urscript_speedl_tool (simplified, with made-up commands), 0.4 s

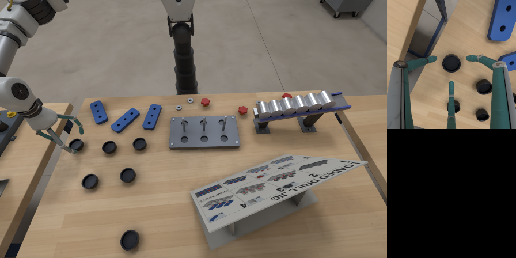R -527 628 354, 0 100 0, 100 0 5, 88, tips 0 -50 199, 44 25 199, -44 25 200. Base. Camera 679, -2 84 54, 100 3 0

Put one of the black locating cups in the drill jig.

speedl(in_tool([-0.003, 0.001, 0.037, 0.01, -0.01, 0.02]), a=5)
rq_move(180)
set_thumb([0.000, 0.035, 0.000])
set_index([-0.030, -0.017, 0.000])
set_middle([0.029, -0.017, 0.000])
set_base([0.000, 0.000, 0.000])
